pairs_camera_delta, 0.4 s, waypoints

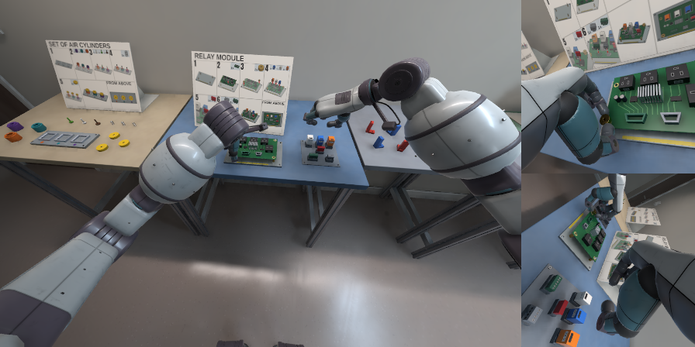R 216 -176 620, 3 17 99, -99 -15 5, 17, tips 24 31 133, 26 84 135, 9 54 93. L -113 -74 662, -2 61 79, 41 73 -55, 8, tips 25 -37 133, 27 -75 136, 9 -55 78. Base. Camera 494, 0 -64 -77

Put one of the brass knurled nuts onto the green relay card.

R: position x=+0 y=+0 z=+0 grip=+1 thumb thumb_x=+0 thumb_y=+0 thumb_z=+0 index index_x=+0 index_y=+0 index_z=+0 middle middle_x=-1 middle_y=+0 middle_z=+0 | L: position x=+0 y=+0 z=+0 grip=+8 thumb thumb_x=+0 thumb_y=+5 thumb_z=+0 index index_x=-1 index_y=-7 index_z=+0 middle middle_x=+0 middle_y=+2 middle_z=+9 | base forward=+0 left=+0 turn_left=+0.0
